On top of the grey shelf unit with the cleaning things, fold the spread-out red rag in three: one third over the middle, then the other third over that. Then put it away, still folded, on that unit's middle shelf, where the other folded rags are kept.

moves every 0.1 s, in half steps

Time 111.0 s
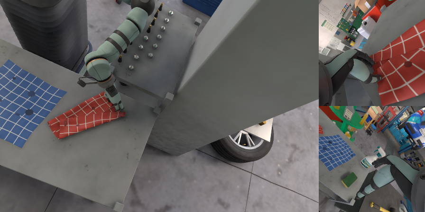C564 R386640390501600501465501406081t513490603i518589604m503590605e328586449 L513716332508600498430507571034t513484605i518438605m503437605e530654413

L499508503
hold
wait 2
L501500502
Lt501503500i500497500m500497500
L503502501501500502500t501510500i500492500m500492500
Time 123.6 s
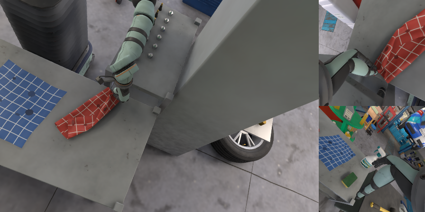C564 R386640390501600501465501406081t513490603i518589604m503590605e328586449 L514704339467587537443450565000t510467605i515456606m503460606e530646412

hold
L495506510506500504500
L493518515509500507500
L493520515509500507500
L494518515509500507500
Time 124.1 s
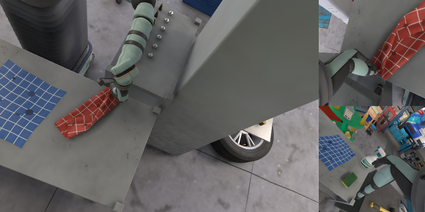C564 R386640390501600501465501406081t513490603i518589604m503590605e328586449 L512708342462582542445443562000t510467605i515456606m503460606e530648411

L494518513509500507500
L492516513507500508500
L493514511506500506500
L495512510506500506500
hold
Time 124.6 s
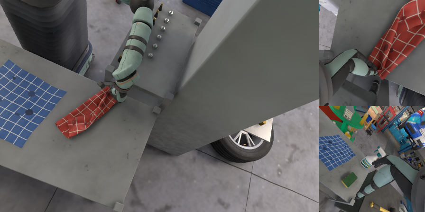C564 R386640390501600501465501406081t513490603i518589604m503590605e328586449 L511713344457577548449436557000t510467605i515456606m503460606e529652410

hold
L499496503
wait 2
L496492508t503490497i502507498m500500498
L494488513t502503499i503495500m500489501
L494486513t502513499i502488500m500483499
L495488510t501514499i501485499m500484499
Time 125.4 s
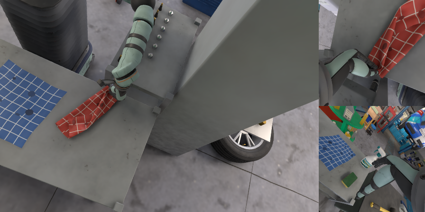C564 R386640390501600501465501406081t513490603i518589604m503590605e328586449 L510711345457577548449436558005t512469605i518453607m503451606e530650412

L494486508
L494484506t500505500i500493499
L493476505i500498500
L492466503500502500500
L489458499492512496500
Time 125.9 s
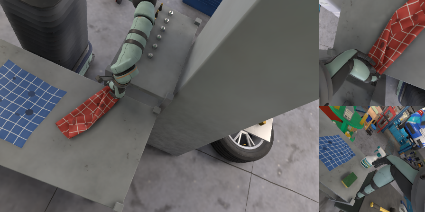C564 R386640390501600501465501406081t513490603i518589604m503590605e328586449 L509707346457577548450436558027t513480605i518441605m503441605e530647412

L484458497485524493500
L482464496480530492500
L480474492480530492500
L478482486480530492500
L475488483481530494500
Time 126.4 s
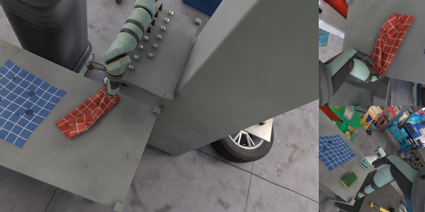C564 R386640391501600501465501406081t513490603i518589604m503590605e328586449 L504699343476587543463451579027t513480605i518441605m503441605e531642414

L470490481479530495500
L467492478478530493500
L466492476480530492500
L466492476480530492500
L466494476481530494500
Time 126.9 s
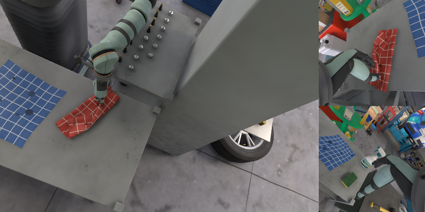C564 R386640390501600501465501406081t513490603i518589604m503590605e329586449 L496698336493595530486469594027t513480605i518441605m503441605e530646412

L468494475480530492500
L468496475478530493500
L469498477478530493500
L469502479480530492500
L469506479481530494500
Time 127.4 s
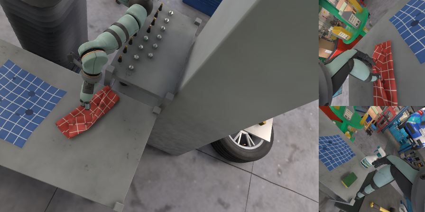C564 R386640390501600501465501406081t513490603i518589604m503590605e329586449 L488698328507599511513488598027t513480605i518441605m503441605e528653409

L469510479479530495500
L470514481478530493500
L470518481480530492500
L469520479480530492500
L469522479478530493500
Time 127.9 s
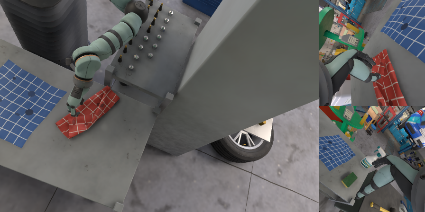C564 R386640390501600501465501406081t513490603i518589604m503590605e329586449 L480704321514598490540504591027t513480605i518441605m503441605e525662407

L472522480481526494500
L483512489488516496500
hold
hold
hold
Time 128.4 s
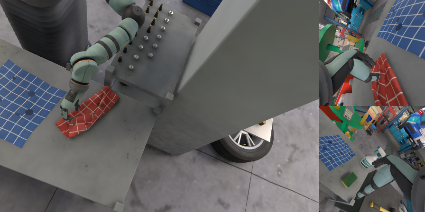C564 R386640390501600501465501406081t513490603i518589604m503590605e329586449 L477707317515596479552511585027t513480605i518441605m503441605e524667407

L499520504499496498500
L498542505498492494500
L497540503498492494500
L499528503
L499518503
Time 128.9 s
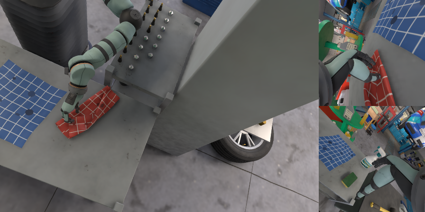C564 R386640390501600501465501406081t513490603i518589604m503590605e329586449 L477716317519596479548510587027t513480605i518441605m503441605e522672407

L499510504
hold
hold
L500502500500498500500
Lt502501500
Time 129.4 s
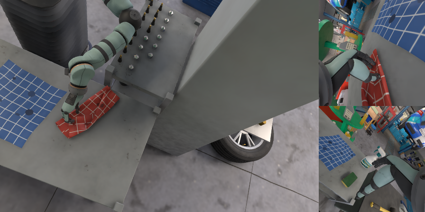C564 R386640391501600500465501406081t513490603i518589604m503590605e329586449 L477717317519596479548510587026t511479604i518441606m503441605e522673407

Lt502501500
L500502500500502500500t502504500i500498500m500498500
L497502499505514496500t503511500i499491499m500492500
L496502495508526493500t503516500i499486499m500489500
L495500493505528496500t503516500i499485499
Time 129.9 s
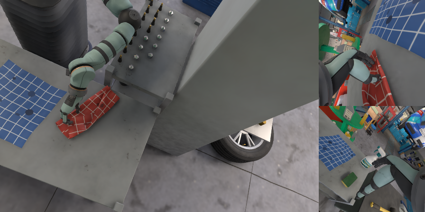C564 R386640391501600501465501406081t513490603i518589604m503590605e329586449 L476717317520596480556506582038t513485604i517434605m503434605e521671406

L496500495502524499500t502515500i500489500
L499500496502520499500i500495500
L499500496500516500500i501503501
L497500497500514500500t500495501m500501500
L497500497500510500500t500486500i500507500m500503499
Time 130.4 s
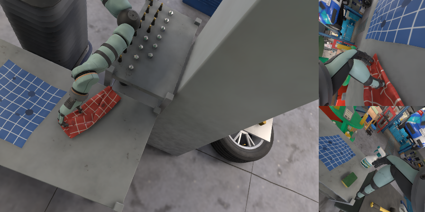C564 R386640391501600500465501406081t513490603i518589604m503590605e329586449 L475717315517596478570504571058t514499604i517427605m503430605e520670404

L497500497500506500500t500481500i500509500m500505499
L499500498500504500500
Lt501490499i500506500m500504500
Li500505499m500504500
Lt500498500i500504500m500504501
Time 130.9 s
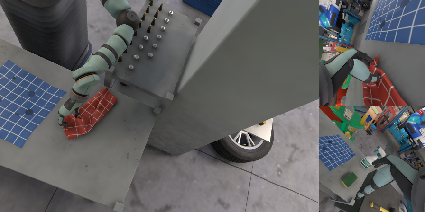C564 R386640390501600501465501406081t513490603i518589604m503590605e329586449 L475717314517596477572504569032t513481604i517436605m503436604e519670403

Lt500501500i501502500
Lm500502500
L499500503m500502500
L500500500501490497500
L500500500501480497500t500502501
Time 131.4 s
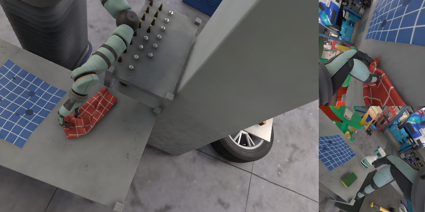C564 R386640391501600500465501406081t513490603i518589604m503590605e329586449 L475717314518596478569503572030t513481604i518438605m503440605e519670403

L502500499501476497500
L501500497501476496500
L501500497501476496500
L501500497501478497500
L502500499501486497500
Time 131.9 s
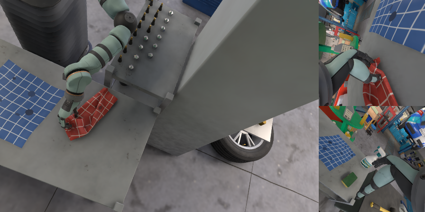C564 R386640391501600501465501406081t513490603i518589604m503590605e329586449 L475717313524596483553502585031t512483605i518438605m503440605e517671402

hold
hold
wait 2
Li500493501m500496500
Lm500493502
hold
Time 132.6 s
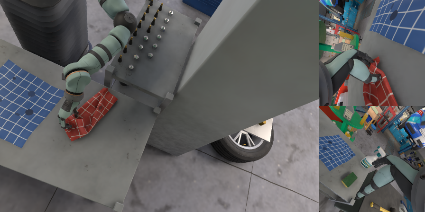C564 R386640391501600500465501406081t513490603i518589604m503590605e329586449 L476717313525595483552501586035t513483605i518435605m503437606e517671401

Li500493500m500493501
Li500493500m500493501
Li500493500m500493501
Lm500493500
Li500496500m500493500
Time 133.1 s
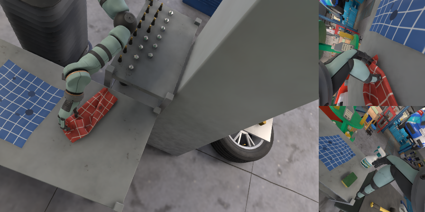C564 R386640390501600501465501406081t513490603i518589604m503590605e329586449 L476717313525595483552502586044t513483605i517427605m503426608e517671401

Lm500493500
Li501497500m500493500
Lm500493499
Lm500494499
Lm500494499
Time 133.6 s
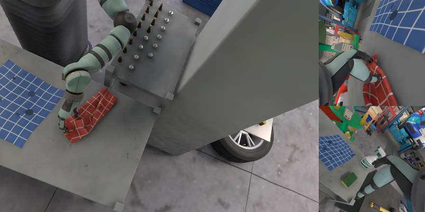C564 R386640391501600501465501406081t513490603i518589604m503590605e329586449 L476717313525595483552501586051t513483605i517424605m503415607e517671401

Lm500494499
L499492503m500495499
L499484504503500501500i500499500m500496498
L502476506505506509500
L503472508509510514500i500499500
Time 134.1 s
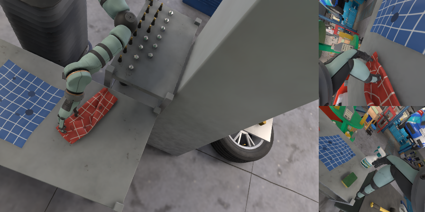C564 R386640390501600501465501406081t513490603i518589604m503590605e329586449 L476715313522596485553501585055t513483605i517423605m503408605e518669402

L503472509512512517500
L503474509512514517500i500499500
L503474508513512519500
L501474508510512518500i500499500
L500482506506508511500
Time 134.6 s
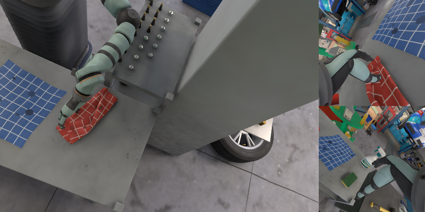C564 R386640390501600501465501406081t513490603i518589604m503590605e329586449 L476709315504600494563502578056t513483605i517422605m503408605e519666402

hold
Li500499500
hold
L499498503t500511500i500503500m500505501
L501502502499504498500i500505500m500511501
L504504499496508495500m500514501
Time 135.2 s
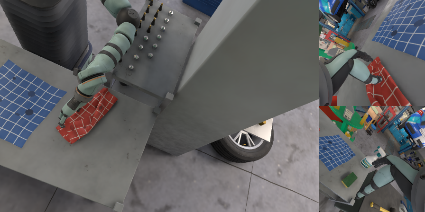C564 R386640390501600501465501406081t513490603i518589604m503590605e329586449 L476708315503600495564502577059t513490605i517424605m503413605e519666402

L506506498494510496500i500504500m500512500
L504506499494510496500t500501500i500501500m500499500
L504504499494510496500t500492500i500505500m500498500
L504504501494510496500t500501500i500501500m500502500
L504506501494510496500
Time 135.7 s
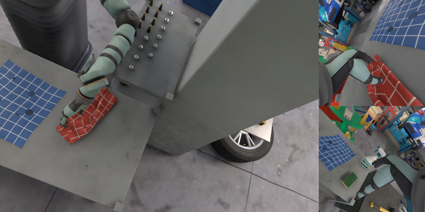C564 R386640390501600501465501406081t513490603i518589604m503590605e329586449 L478711314507599490571503570053t513490605i517429605m503420606e518668402

L506506498494510496500
L506506498496510495500m500505500
L504506499496510495500
hold
hold
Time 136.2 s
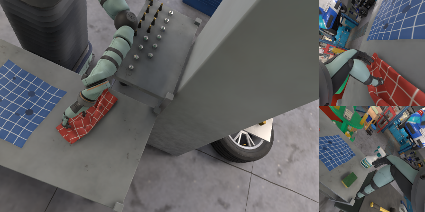C564 R386640390501600501465501406081t513490603i518589604m503590605e329586449 L479713312509598485577502564054t512494605i517428605m503427606e518670401

L499496504
hold
L499498503
L500508500503496501500
L500516500505494502500
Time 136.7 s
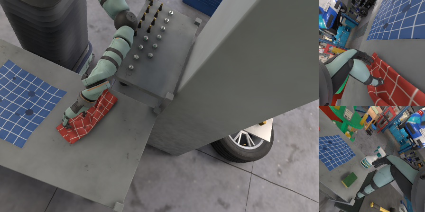C564 R386640390501600501465501406081t513490603i518589604m503590605e329586449 L480714312509599486576502565054t512494605i517428605m503427606e517670401

L501516502503496501500
L501510502
L499502503
hold
hold
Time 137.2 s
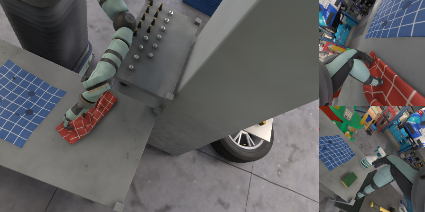C564 R386640391501600500465501406081t513490603i518589604m503590605e329586449 L480717312508599487575502566054t512494605i517427605m503427606e516672401

Li501500500
L499502503
L501502504499500503500i501499500
L501502504496500506500t501500500
hold
hold
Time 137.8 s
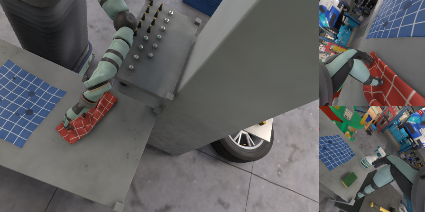C564 R386640391501600500465501406081t513490603i518589604m503590605e329586449 L480717312506599485575505566054t512494604i518427605m503427606e517672402

hold
L495504498500500500500t501506500i500495500m500494500
L490502495t502513500i500489500m500489500
L489502493501500497500t502519497i500485499m500484499
L489502493t502518496
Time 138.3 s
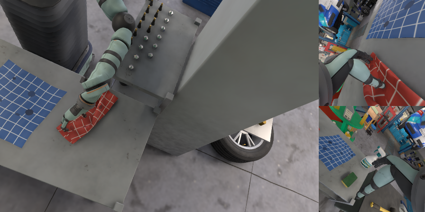C564 R386640390501600501465501406081t513490603i518589604m503590605e329586449 L478717311508599487575503566077t512506604i518416605m503417606e515672400

L489500493t502513495m500493500
L490498495t502508496i500497499
L490498497
L493498498t501496502
Lt499493504
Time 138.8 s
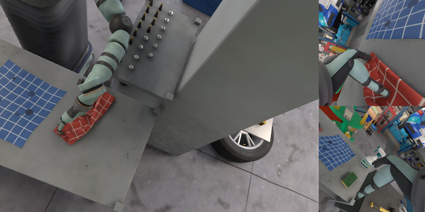C564 R386640391501600500465501406081t513490603i518589604m503590605e329586449 L476718309507599486575503566081t515518600i518410604m503410605e513673399

Lm501501500
Lt498494502
Lt499495502
Lt499495502
Li500501500
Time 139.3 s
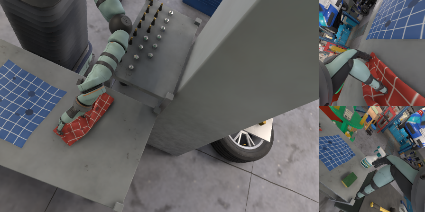C564 R386640391501600501465501406081t513490603i518589604m503590605e329586449 L476718309508599487575503566081t512512603i518410604m504410605e513673398

L499498503t500495501
Lt500496501
hold
Lt501497501
hold
Lt502498501
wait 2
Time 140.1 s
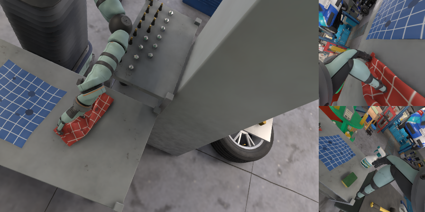C564 R386640390501600501465501406081t513490603i518589604m503590605e329586449 L476717309508599487575503566081t512510603i518411604m504410605e513673398

hold
L499490503
L499478503t502499500
L498464501t501500500
L496454499t500502499
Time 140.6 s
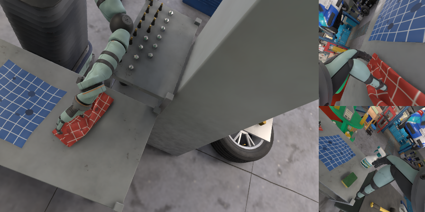C564 R386640390501600501465501406081t513490603i518589604m503590605e329586449 L476713309508599487575503566081t514508604i518411604m504411605e513671398

L495452498
L493456498
L496472499t499501500
hold
hold
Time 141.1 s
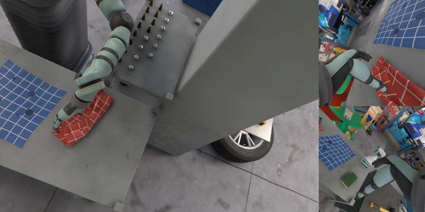C564 R386640390501600501465501406081t513490603i518589604m503590605e329586449 L475706308508599487575503566081t513511603i518411604m504411605e513667397

hold
L519486525504496505500t500497501i500507502m500503500
L541474545509492507500t500492501i500513501m500508500
L548474553510490509500t500488501i500515501m500512500
L551480554510490509500t500488500i500512500m499512500
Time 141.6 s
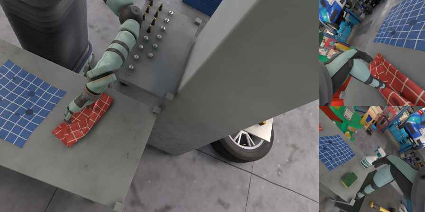C564 R386640391501600501465501406081t513490603i518589604m503590605e329586449 L484702317502600492571504571066t513501605i518425605m504420605e521664403

L550488553510490509500t500489500i500511500m499512500
L548494553510490509500t500488500i500505500m500512500
L548498553510492509500t500494500i500505500m500511500
L550500553510492509500t500495500i500504500m500505500
L550506553510490509500t500496500m500503500
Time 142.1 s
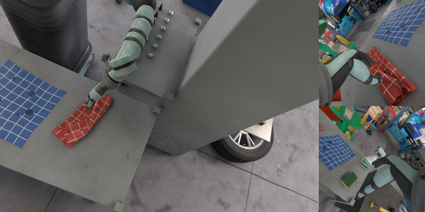C564 R386640390501600501465501406081t513490603i518589604m503590605e328586449 L497702331494600501564504577042t513489605i518435605m503435605e532657417

L547508551511490509500t500496500
L528504533i500503500m500502500
L506500513t501490499i500508499m500504499
L497498503500500500500t500499500i500499500m500500499
Li500497500m500499500
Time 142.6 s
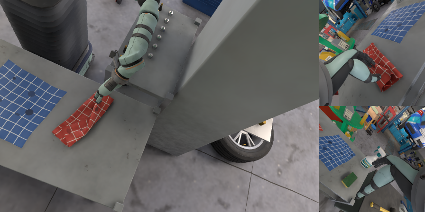C564 R386640390501600501465501406081t513490603i518589604m503590605e328586449 L502704336490599504561503579032t513483604i518439605m503437605e536654423

hold
L501500504
L503526501
L501550497499500498500
L501550496
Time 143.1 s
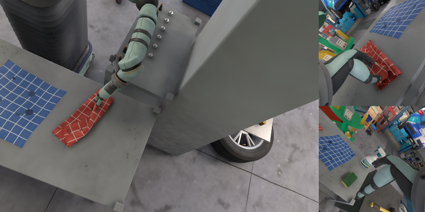C564 R386640391501600500465501406081t513490603i518589604m503590605e328586449 L503711336491599504561502579037t513485605i518436605m503436605e535659422

L499540498499500498500
L501528502
L499516504
L499506504
hold
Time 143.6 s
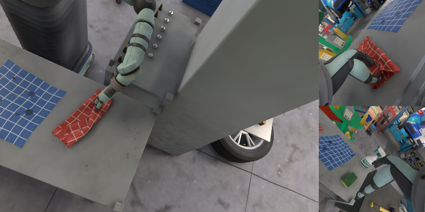C564 R386640391501600500465501406081t513490603i518589604m503590605e328586449 L503717335491600504561502579036t512485604i518436605m503436605e534664422

hold
Li500501500
L499502503t500498500i500503500m500503500
Lt500495500i500505500m500505500
L499502503498500501500i500505500
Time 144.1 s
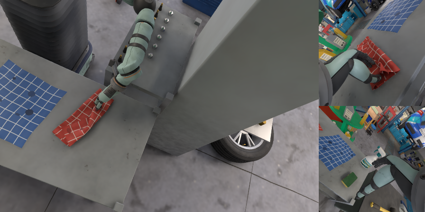C564 R386640391501600501465501406081t513490603i518589604m503590605e329586449 L503717335491600504561502579032t513483604i518439605m503439605e534664422

Li500505500m500505500
Lt500496500i500505500m500505500
L498502501t500496500i500505500
L498502501498500501500t500496500i500505500m500504500
Lt500496500i500505500m500504500
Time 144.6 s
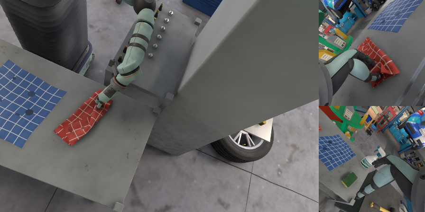C564 R386640391501600501465501406081t513490603i518589604m503590605e329586449 L503717335491600503561503579021t513479604i518446605m503445605e534664422

Lt500496500i500505500m500504500
L498502501499500503500t500496500i500506500m500504500
L498502501497500503500t500496500i500506500m500504500
Lt500495500i500506500m500504500
L499502503497500503500t500495500i500507499m500504500
